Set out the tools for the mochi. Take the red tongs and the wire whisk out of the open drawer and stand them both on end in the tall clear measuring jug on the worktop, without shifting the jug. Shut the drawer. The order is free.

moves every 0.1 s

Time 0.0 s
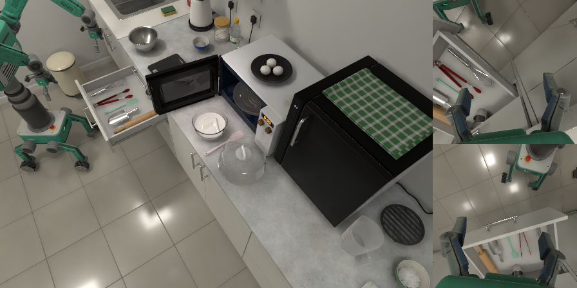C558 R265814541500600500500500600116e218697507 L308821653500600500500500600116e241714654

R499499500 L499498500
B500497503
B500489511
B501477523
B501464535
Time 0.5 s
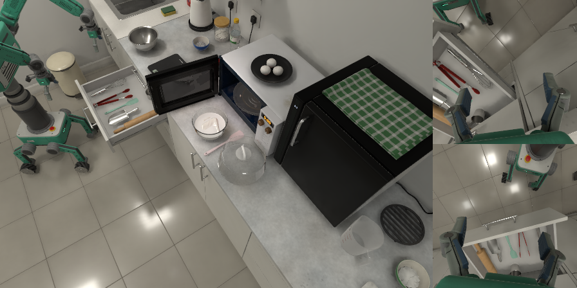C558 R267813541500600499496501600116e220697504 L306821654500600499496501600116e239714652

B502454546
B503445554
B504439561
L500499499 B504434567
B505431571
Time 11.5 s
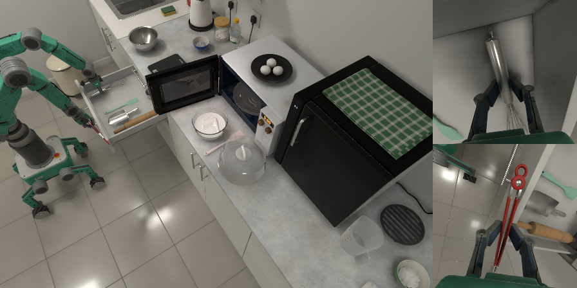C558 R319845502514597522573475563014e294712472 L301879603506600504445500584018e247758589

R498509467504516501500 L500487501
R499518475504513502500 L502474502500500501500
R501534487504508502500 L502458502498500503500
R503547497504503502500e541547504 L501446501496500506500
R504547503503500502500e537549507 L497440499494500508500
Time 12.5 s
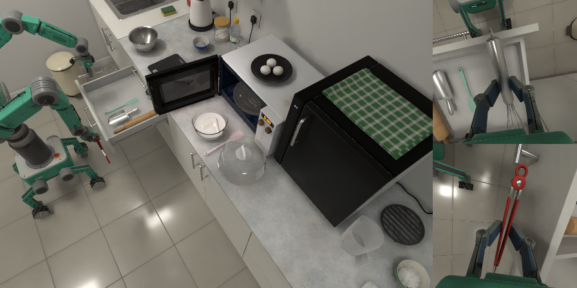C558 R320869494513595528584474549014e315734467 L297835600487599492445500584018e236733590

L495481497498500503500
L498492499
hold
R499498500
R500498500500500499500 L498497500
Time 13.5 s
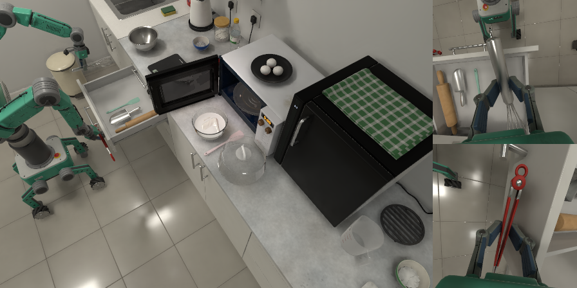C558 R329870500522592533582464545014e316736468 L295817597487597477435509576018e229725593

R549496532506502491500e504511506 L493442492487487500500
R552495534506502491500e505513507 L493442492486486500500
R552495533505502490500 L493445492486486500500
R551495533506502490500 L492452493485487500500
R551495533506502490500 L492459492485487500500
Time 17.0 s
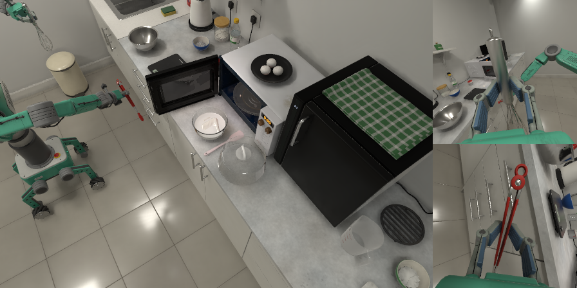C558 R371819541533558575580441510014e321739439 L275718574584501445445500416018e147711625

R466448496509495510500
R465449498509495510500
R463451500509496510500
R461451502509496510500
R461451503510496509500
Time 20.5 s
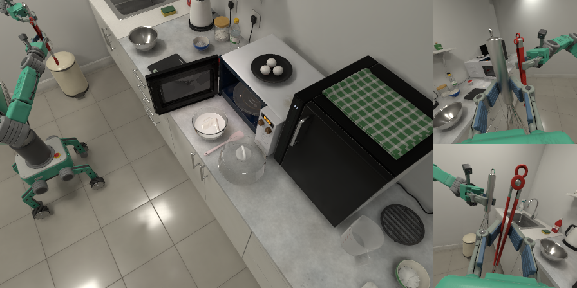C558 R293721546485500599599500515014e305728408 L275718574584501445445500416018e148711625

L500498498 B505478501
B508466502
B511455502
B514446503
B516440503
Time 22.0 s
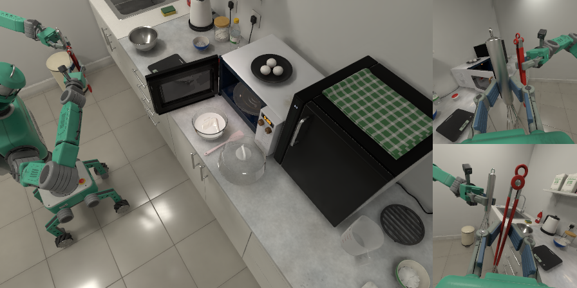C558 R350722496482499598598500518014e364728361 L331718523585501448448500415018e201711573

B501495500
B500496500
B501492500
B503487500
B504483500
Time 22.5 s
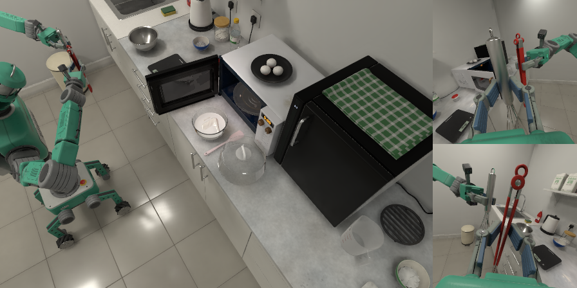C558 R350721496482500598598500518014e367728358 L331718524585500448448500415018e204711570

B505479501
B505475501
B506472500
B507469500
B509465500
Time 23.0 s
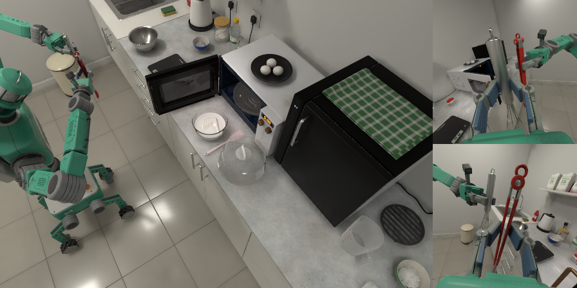C558 R360721487482500598598500518014e377729348 L341718514585501448448500415018e214711560

B509461501
B510458501
B510454500
B511450500
B512447501
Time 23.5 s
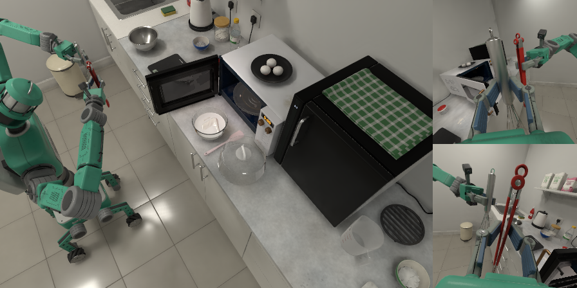C558 R378721471482500598598500518014e394729332 L359718498585501448448500415018e231711545

B513444501
B514442500
B514439500
B515436501
B515434501
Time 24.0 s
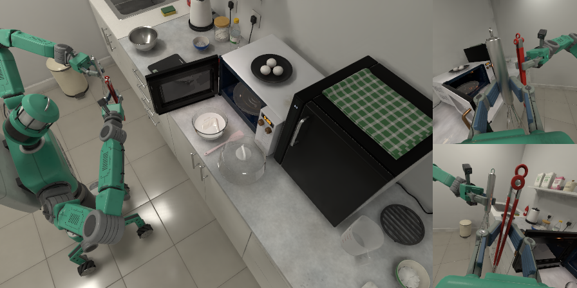C558 R401722450482500598598500518014e417728312 L382718477585501448448500415018e253711524

B515432501
B516429501
B517428501
B517427500
B517425500
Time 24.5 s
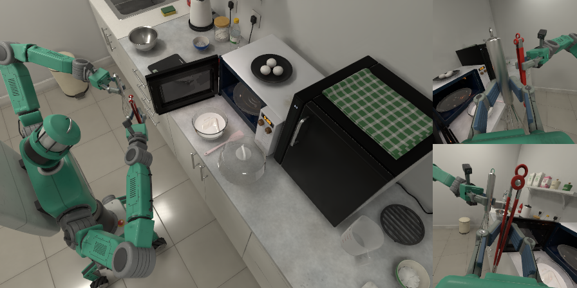C558 R428722425481500598598500519014e445728287 L409718452586501448448500414018e280711499

B517424501
B518423501
B518423501
B518422501
B518421501
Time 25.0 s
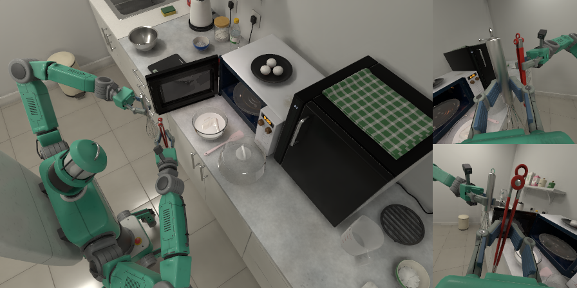C558 R458722398481500598598500519014e475728260 L439718425586501449449500414018e310711471

B518421501
B518421501
B518421501
B518422500
B517423500
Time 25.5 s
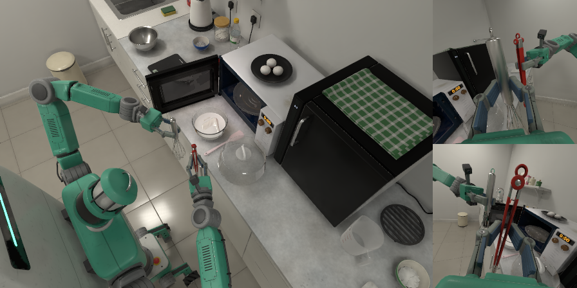C558 R489722370481500598598500519014e506728233 L470718397586501449449500414018e340711443

B517424501
B517426501
B517427501
B516428501
B516430501
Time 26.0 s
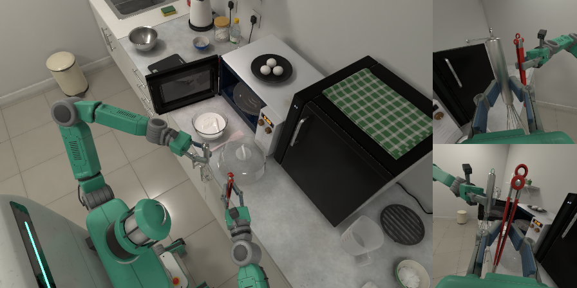C558 R518722344480500598598500520014e536728207 L499718371586501449449500414018e369711417

B516432500
B515434500
B514436501
B514439501
B514441501
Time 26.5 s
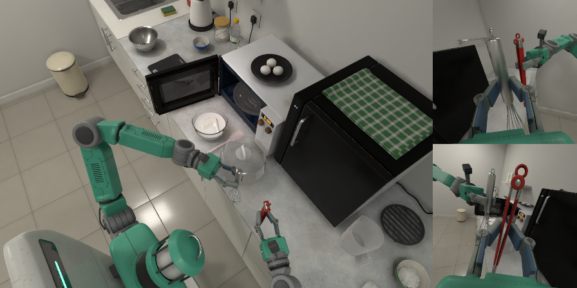C558 R544721321480500598598500520014e562728184 L524718348586501449449500414018e394711394

B513444500
B512448500
B511451500
B510454501
B509458501
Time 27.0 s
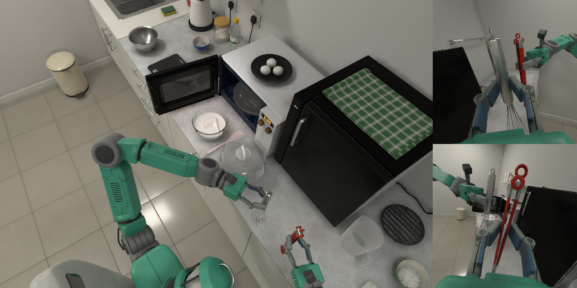C558 R562722304480500598598500520014e582728166 L543718332586501449449500414018e414711375

B509461501
B508464500
B508468500
B506473500
B506476500
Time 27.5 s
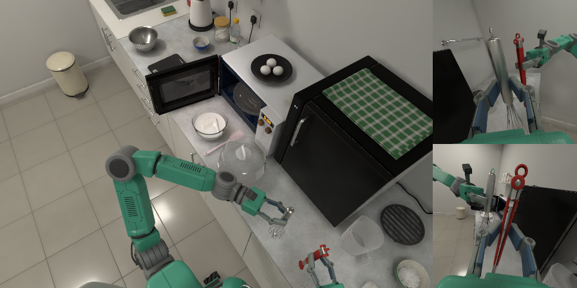C558 R578722291480500598598500520014e596728154 L558718318586501449449500414018e428711363

B504480500
B504484500
B503488500
B502492500
hold
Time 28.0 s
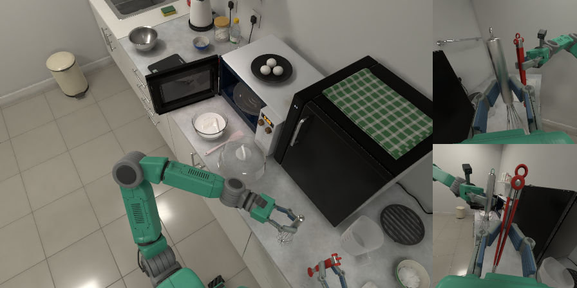C558 R583722286480500598598500520014e602728149 L564718313586501449449500414018e434711358

hold
hold
hold
hold
hold
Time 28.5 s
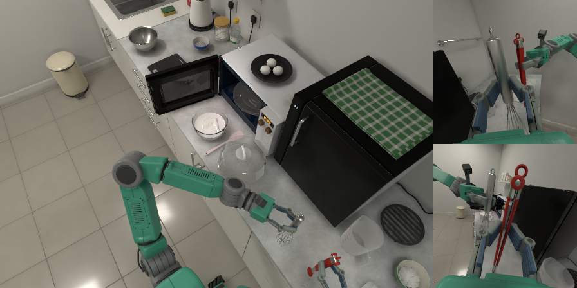C558 R583722286480500598598500520014e602728149 L564718313586501449449500414018e434711358

hold
hold
hold
R506498502 L506499499500499499500e511508512
R514498506500499500500 L514499499501498497500e520515521
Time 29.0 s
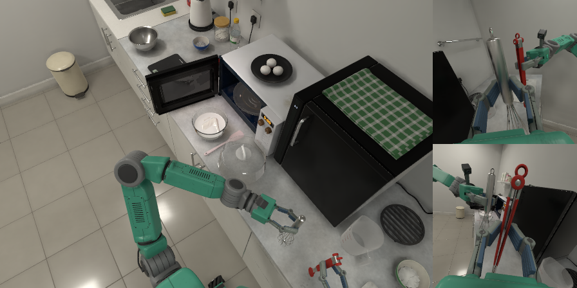C558 R585721286480500598598500520014e602728149 L565718312587500450450501413018e435712359

R521499509500498501500 L521500501501497496500e527518524
R524499510501497501500 L523501501501497496500e527511515
R524498509 L523501499501496496500e524492495
R528498510501498500500 L527501497501495495500
R537498514501497501500 L536500498502494493500
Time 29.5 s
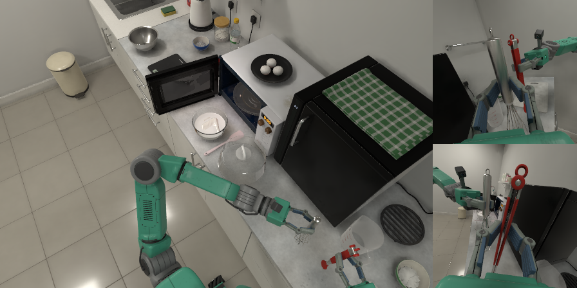C558 R599721292476499597597501524014e608734155 L579719313590494456456506410018e448712361

R547498519502496501500 L546502499502492492500
R552499522502496501500 L551503500502491492500
R552499521502496501500 L551503500502491492500
R549498520502496501500 L548502499502492491500
R549498521501496501500e511514543 L547502500502492491500
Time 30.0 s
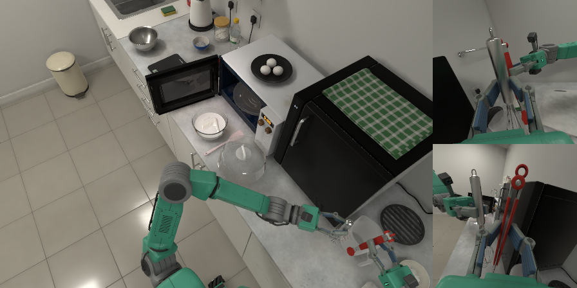C558 R626722303468496595595502532014e617742171 L605721312593483468470515406018e472701342

R549498523501496501500 L547502503502492491500
R549498522501496501500 L546501507502492492500
R546499521502497501500 L543500512502492492500
R540503518502498501500 L539501515502493492500
R528513514501499501500 L531509514501494493500
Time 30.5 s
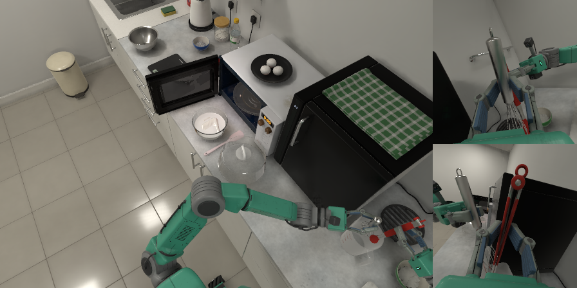C558 R650723313461494592592503539014e618747197 L629723317593471479485522404018e496707332

R517522509501499501500 L522518511501495495500
R506531503 L510529506
R500536500 L503536502
R498539499 L499540500
R497540500e507524494 L498542500
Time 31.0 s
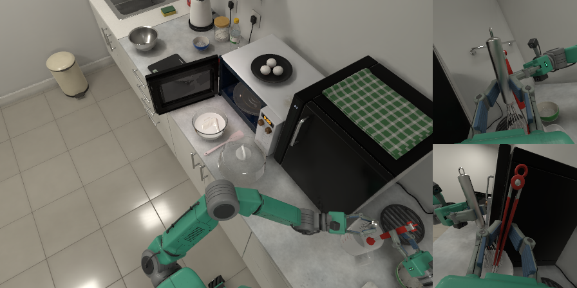C558 R653740314461493592592503539014e621756199 L634738319593468482489523403018e507716333

R497540500e507525497 L498543500
R498538500e505523499 L498541500
R498532500e504520502 L498535500
R497526500e503518502 L498529500
R497518500 L498522500
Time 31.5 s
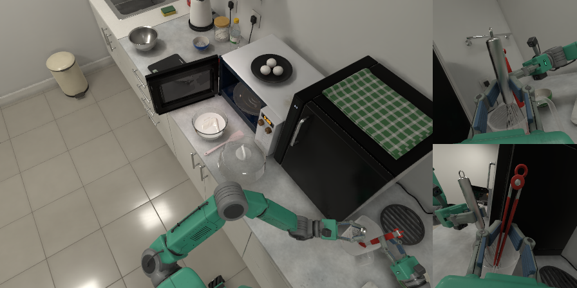C558 R653759314461493592592503540014e624767196 L634758319593468482489523403018e514725335

R498512499 L498515500
R498507500 L498508500
R497504500499500499540 L498504500500500500526
R497500500499500499540
R498498500500500500540
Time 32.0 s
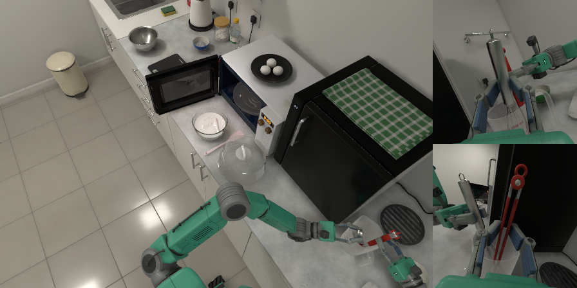C558 R653763314461494592592503539025e624769196 L634764319593468482489523403027e516728336

R498498500500500500540 L498498500
hold
hold
R499498497 L495498501
R503495489 L487496502
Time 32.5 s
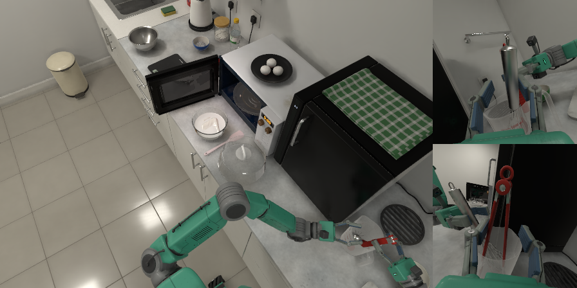C558 R654763314461494592592503540056e624769195 L633764319593468482489523403044e516728336

R508492478 L475492505
R513489465 L462488507
R517487457 L452486508
R518486453 L449486509e467477511
R517486456 L451487509e468480509
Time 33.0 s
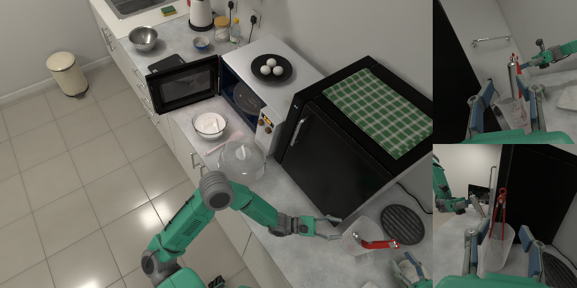C558 R662758294461494592592503539056e625766183 L612759323593469482489523403044e502717341

R513489465 L461489507
R509492476 L473492505
R504495489 L486496503
R501498497
hold
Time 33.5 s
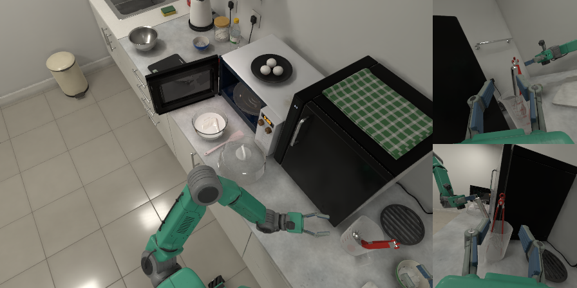C558 R666756285461494592592503539056e624765178 L603756325593468482489523403044e493712344

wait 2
L498498500
R497498500 L498498501
hold
R497498500
hold
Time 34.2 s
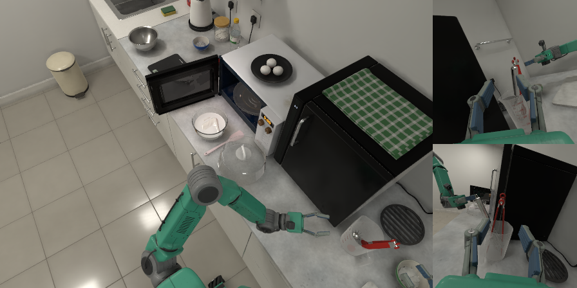C558 R665756285461494592592503539056e624765178 L603756325593468482489523403044e493712344

hold
hold
hold
hold
hold
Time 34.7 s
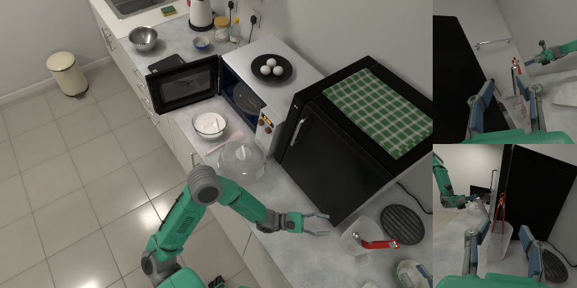C558 R665756286461494592592503540056e624765178 L603756325593468482489523403044e493712344

hold
hold
hold
hold
hold
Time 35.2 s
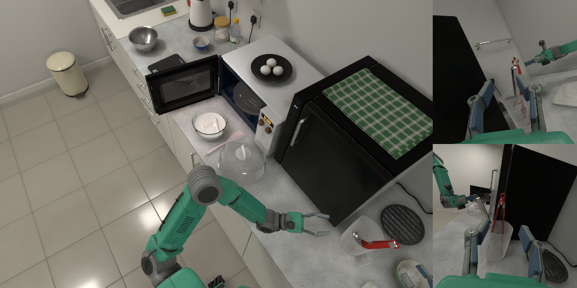C558 R665756286461494592592503539056e624765178 L603756325593468482489523403044e493712344

done
